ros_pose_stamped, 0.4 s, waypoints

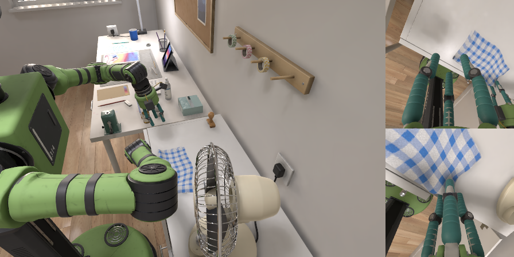R 408 -48 30, 30 -4 -95, 91 -27 30, 26. L 428 236 146, 21 1 -98, 86 -47 18, 42. Camera 373 -543 739, 20 74 -65, 96 -28 -2
right_pose: {position: {x: 0.4075, y: -0.0476, z: 0.0304}, orientation: {x: 0.789, y: 0.595, z: 0.111, w: 0.109}}
right_gripper: {position: 0.0261}
left_pose: {position: {x: 0.4279, y: 0.2355, z: 0.1461}, orientation: {x: 0.852, y: 0.513, z: 0.093, w: 0.052}}
left_gripper: {position: 0.0425}

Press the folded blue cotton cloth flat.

right_pose: {position: {x: 0.4188, y: -0.0657, z: 0.0705}, orientation: {x: 0.774, y: 0.606, z: 0.160, w: 0.087}}
left_pose: {position: {x: 0.4278, y: 0.2354, z: 0.1462}, orientation: {x: 0.852, y: 0.513, z: 0.093, w: 0.052}}
